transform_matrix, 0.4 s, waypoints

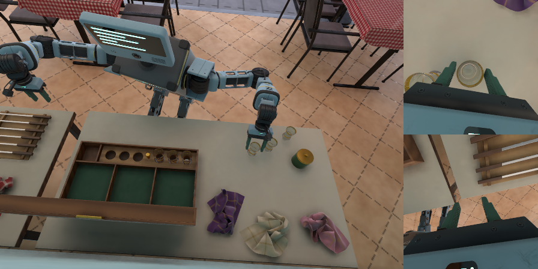R 492 -392 203, 0 0 -100, 29 -96 0, 50. L 294 630 77, 41 8 -91, 20 -98 0, 65. Base. Camera 855 486 1022, -49 -12 -86, -34 94 6
right matrix: 0.956 0.292 -0.003 0.492 0.292 -0.956 0.001 -0.392 -0.003 -0.002 -1.000 0.203; gripper: 0.050
left matrix: 0.888 0.202 0.413 0.294 0.184 -0.979 0.082 0.630 0.421 0.003 -0.907 0.077; gripper: 0.065
base: 0.000 0.000 0.000

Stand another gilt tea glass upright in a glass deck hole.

right matrix: 0.956 0.292 -0.004 0.492 0.292 -0.956 0.001 -0.392 -0.003 -0.002 -1.000 0.203
left matrix: 0.887 0.203 0.414 0.294 0.185 -0.979 0.083 0.631 0.422 0.003 -0.907 0.077; gripper: 0.059
